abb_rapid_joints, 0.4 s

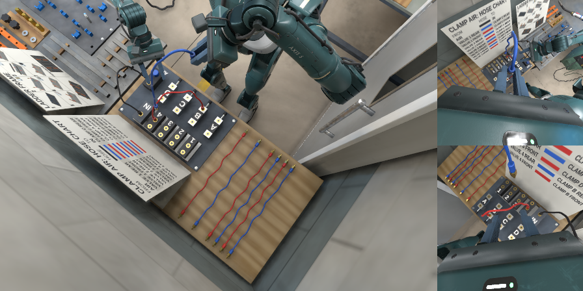R joints 85 49 -75 123 80 -65 20, 445 -71 289, 36 50 -79, 82 -58 1, 43. L joints 128 43 -72 95 117 -91 16, 408 115 592, 39 -47 -79, -76 -64 1, 14. Torso joints 485. Base. Camera 640 366 1208, -15 -12 -98, -62 79 0
T_ROB_R: MoveAbsJ [84.9,49.2,-75.5,122.6,80.3,-65.0,20.0], vmax, fine, tool0;
T_ROB_R: g_MoveTo 43.2;
T_ROB_L: MoveAbsJ [128.4,42.9,-72.1,94.8,117.2,-90.8,16.4], vmax, fine, tool0;
T_ROB_L: g_MoveTo 14.1;
Set_torso [485.5];
Set_base [0.0,0.0,0.0];

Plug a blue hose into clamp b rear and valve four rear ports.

T_ROB_L: MoveAbsJ [128.4,42.9,-72.1,94.8,117.2,-90.7,16.5], vmax, fine, tool0;
T_ROB_L: g_MoveTo 0.1;
Set_base [0.0,-0.1,0.0];
